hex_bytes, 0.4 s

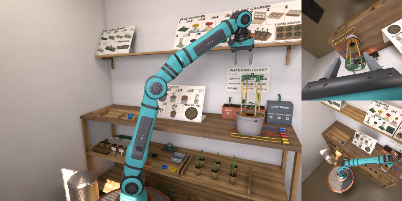R 508 44 1060, 19 97 18, -68 0 73, 70. Base. Camera 501, -1 22 98, 100 5 0

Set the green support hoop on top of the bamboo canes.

done
